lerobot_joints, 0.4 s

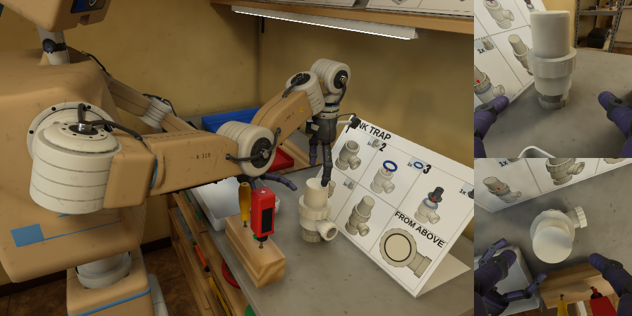R joints 70 -17 -13 44 16 -116 116, 538 -111 207, 0 0 -100, -34 -94 0, 82, tips 0 -50 146, 0 49 147. L joints 50 26 -87 81 3 3 145, 491 -24 88, 46 -85 -26, -88 -47 0, 102, tips 0 60 146, 0 -59 146. Torso joints 571. Base. Camera 63 -688 624, 36 81 -47, 91 -41 -1
{"right_j1.pos": 70.5, "right_j2.pos": -16.7, "right_j3.pos": -13.0, "right_j4.pos": 44.2, "right_j5.pos": 15.7, "right_j6.pos": -115.7, "right_j7.pos": 115.6, "right_grip.pos": 65, "right_thumb_x.pos": 0.0, "right_thumb_y.pos": -49.8, "right_thumb_z.pos": 146.0, "right_index_x.pos": 0.0, "right_index_y.pos": 48.7, "right_index_z.pos": 146.9, "left_j1.pos": 50.5, "left_j2.pos": 25.5, "left_j3.pos": -86.8, "left_j4.pos": 81.0, "left_j5.pos": 2.5, "left_j6.pos": 3.4, "left_j7.pos": 145.2, "left_grip.pos": 81, "left_thumb_x.pos": 0.0, "left_thumb_y.pos": 59.6, "left_thumb_z.pos": 145.9, "left_index_x.pos": 0.0, "left_index_y.pos": -58.6, "left_index_z.pos": 146.4, "t1.pos": 571.4, "forward.pos": 0.0, "left.pos": 0.0, "turn_left.pos": 0.0}

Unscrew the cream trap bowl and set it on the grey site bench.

{"right_j1.pos": 69.4, "right_j2.pos": -16.6, "right_j3.pos": -14.0, "right_j4.pos": 44.2, "right_j5.pos": 17.7, "right_j6.pos": -114.8, "right_j7.pos": 118.1, "right_grip.pos": 43, "right_thumb_x.pos": 0.0, "right_thumb_y.pos": -40.6, "right_thumb_z.pos": 145.5, "right_index_x.pos": 0.0, "right_index_y.pos": 34.7, "right_index_z.pos": 145.9, "left_j1.pos": 50.5, "left_j2.pos": 22.8, "left_j3.pos": -86.5, "left_j4.pos": 77.6, "left_j5.pos": 2.2, "left_j6.pos": 4.0, "left_j7.pos": 145.0, "left_grip.pos": 56, "left_thumb_x.pos": 0.0, "left_thumb_y.pos": 48.5, "left_thumb_z.pos": 147.0, "left_index_x.pos": 0.0, "left_index_y.pos": -43.1, "left_index_z.pos": 147.5, "t1.pos": 571.4, "forward.pos": 0.2, "left.pos": 0.0, "turn_left.pos": 0.0}
